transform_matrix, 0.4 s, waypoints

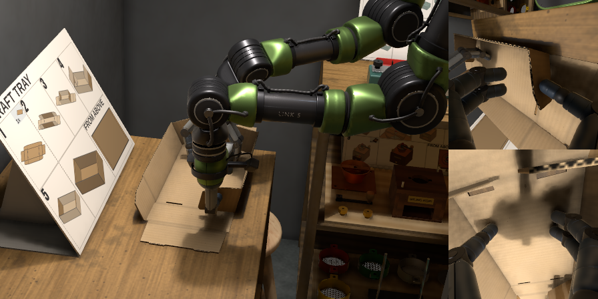R 534 6 840, 0 8 -100, -98 20 1, 72, tips 0 -45 146, 12 45 147, -12 44 146. L 494 188 881, -13 -63 -76, 6 76 -64, 40, tips 0 29 130, 12 -28 131, -12 -28 131. Camera 404 1418 1642, 6 -87 -48, -99 -10 6
right matrix: -0.204 -0.979 0.002 0.534 -0.976 0.203 0.077 0.006 -0.076 0.013 -0.997 0.840; gripper: 0.072; thumb: 0.000 -0.045 0.146; index: 0.012 0.045 0.147; middle: -0.012 0.044 0.146
left matrix: -0.991 0.057 -0.125 0.494 0.124 0.764 -0.633 0.188 0.060 -0.643 -0.764 0.881; gripper: 0.040; thumb: 0.000 0.029 0.130; index: 0.012 -0.028 0.131; middle: -0.012 -0.028 0.131

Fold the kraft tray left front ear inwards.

right matrix: -0.205 -0.979 0.012 0.532 -0.975 0.206 0.083 0.006 -0.084 0.005 -0.996 0.829; gripper: 0.075; thumb: 0.000 -0.049 0.146; index: 0.012 0.043 0.148; middle: -0.012 0.045 0.146
left matrix: -0.985 0.051 -0.164 0.478 0.145 0.762 -0.631 0.115 0.093 -0.645 -0.758 0.868; index: 0.012 -0.029 0.131
